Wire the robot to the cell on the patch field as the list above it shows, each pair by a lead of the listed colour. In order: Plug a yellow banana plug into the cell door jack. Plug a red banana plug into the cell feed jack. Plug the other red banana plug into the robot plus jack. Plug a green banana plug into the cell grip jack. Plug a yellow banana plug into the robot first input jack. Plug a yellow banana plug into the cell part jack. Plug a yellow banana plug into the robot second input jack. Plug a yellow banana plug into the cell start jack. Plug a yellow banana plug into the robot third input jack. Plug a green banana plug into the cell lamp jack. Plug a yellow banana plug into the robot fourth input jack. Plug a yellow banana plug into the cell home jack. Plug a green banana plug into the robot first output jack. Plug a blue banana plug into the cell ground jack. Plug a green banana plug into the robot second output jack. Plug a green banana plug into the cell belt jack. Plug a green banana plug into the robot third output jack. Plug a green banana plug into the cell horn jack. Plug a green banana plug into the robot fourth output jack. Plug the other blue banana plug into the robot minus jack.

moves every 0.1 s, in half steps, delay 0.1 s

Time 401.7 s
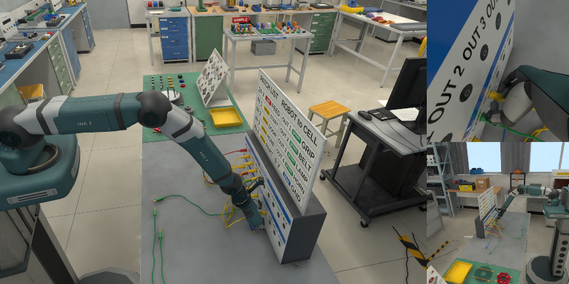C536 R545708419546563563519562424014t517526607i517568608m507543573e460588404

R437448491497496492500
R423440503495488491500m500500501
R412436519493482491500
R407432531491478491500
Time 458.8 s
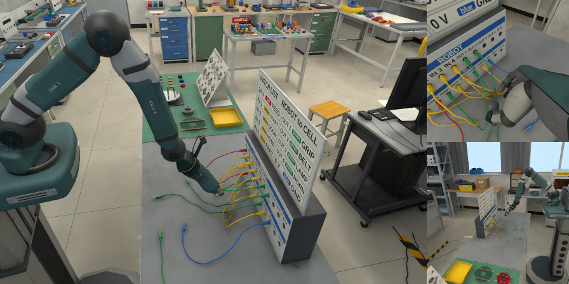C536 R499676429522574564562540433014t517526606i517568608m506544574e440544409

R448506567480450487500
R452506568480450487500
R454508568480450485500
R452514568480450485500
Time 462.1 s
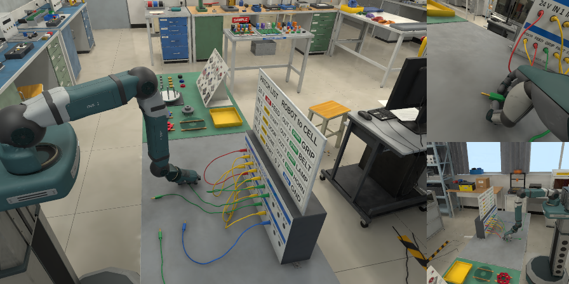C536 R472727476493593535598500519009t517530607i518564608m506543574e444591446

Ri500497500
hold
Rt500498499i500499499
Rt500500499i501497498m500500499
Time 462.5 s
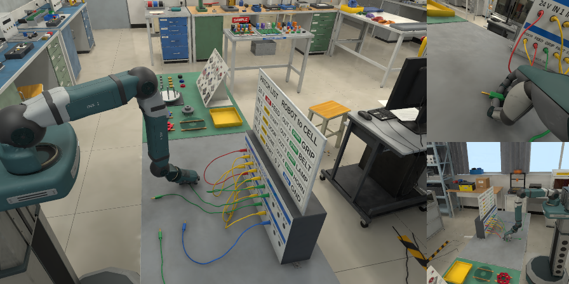C536 R472727476493593535598500519004t518533607i518560609m506543574e444591446

Rm500500497
hold
R500500500t500501499i500497499m500500497
R500502500508506501500i500497500m500500497
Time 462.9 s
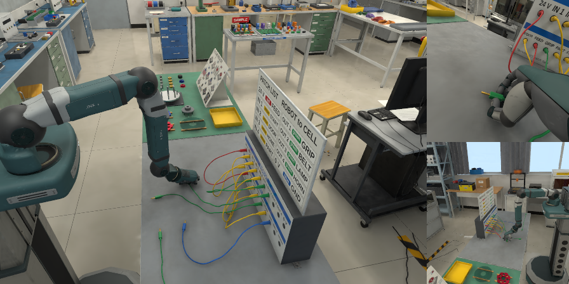C536 R472727476493593535598500519003t518533606i519558607m507543571e444591446

R498502500520518501500m500500497
R498504498532528503500t500501500
R497504495544534502500
R498506498546534501500
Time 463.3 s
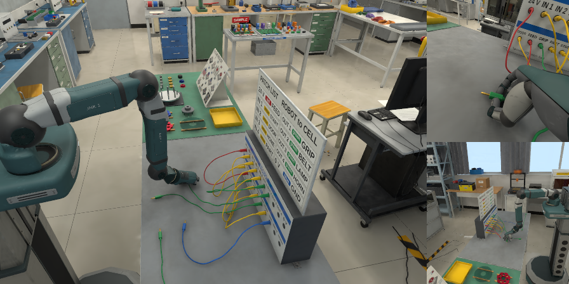C536 R472727477498586550600499505003t518533606i518557608m507543568e445596446

R498506498538526500500t499500500i500499500m500500501
R500504500526516500500
Rm500500502
R500504500m500500502
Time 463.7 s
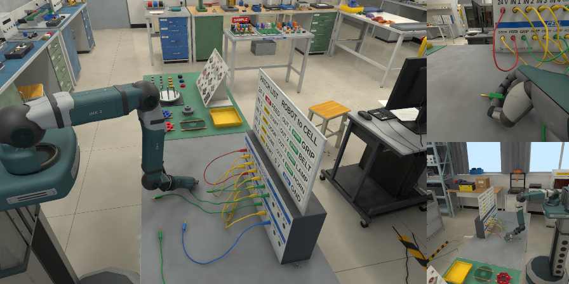C536 R472726477508572569599500489003t518533606i518558608m507543569e445603446

Rm500500503
hold
Rt500503499i500497499
Rt500506497i501493497m500501500
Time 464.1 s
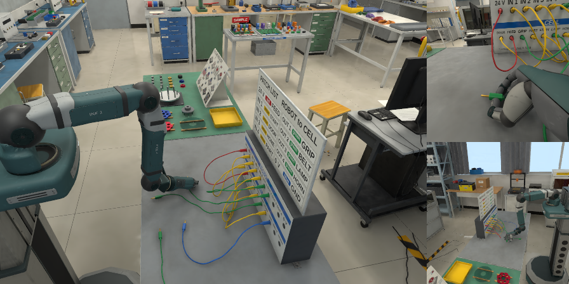C536 R472726477508572569599500488002t518533606i518558608m507543570e445603446

Rt501510495i502490494m500501498
Rt501511495i502489494m500500497
Rm500500497
Rm500500497
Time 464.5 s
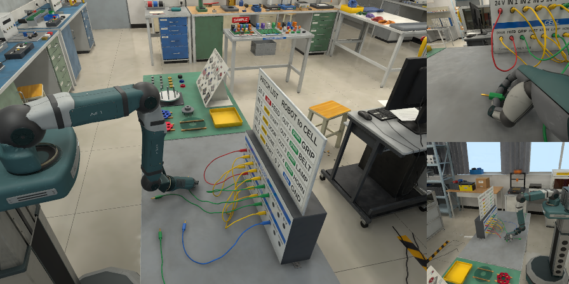C536 R472726477508572569599500488002t518534606i518557608m507544568e445603446

Rm500500497
R498502500m500500497
R498500500
hold
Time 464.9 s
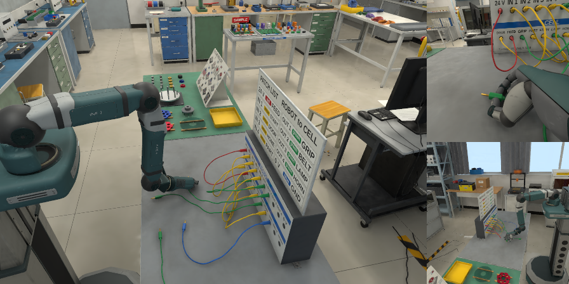C536 R472726477508572569599500488002t518534606i518557608m507544564e445603446

R500490500504502501500i502489494m500501499
R500472500508506503500
R502454498511510506500
R502442498515512506500
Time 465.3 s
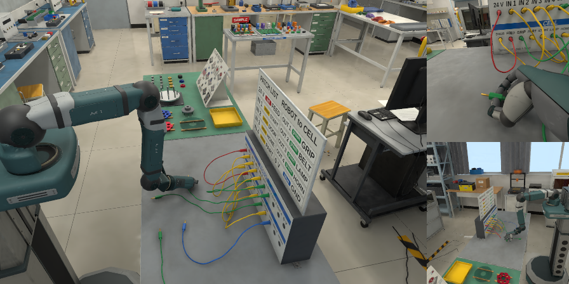C536 R472723477509570571599502486002t518534607i518557608m507544563e445599446

R500444500515510506500
R500456500514508504500
R500472502508506503500
R500486500
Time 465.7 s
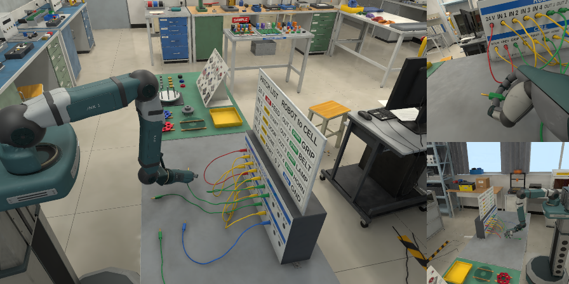C536 R472712477512563577598507479002t518534607i518557608m507545563e445592446

hold
hold
hold
R503490476503508505500
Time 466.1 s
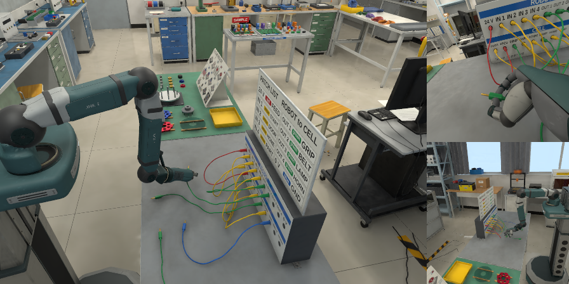C536 R472711477511563577597508479002t518534607i518557608m507545563e445591446

R510478447509520509500
R516464415512530516500
R519458396515538520500
R521454382517546521500
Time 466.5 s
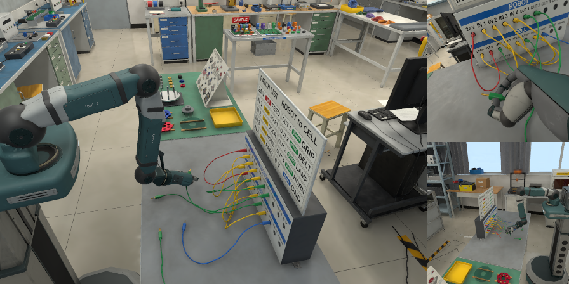C536 R475705462521558579590520462002t518534607i518557608m507545563e449584437

R521454374519550521500
R524448376519550521500
R530446381519550519500
R545452385517550519500
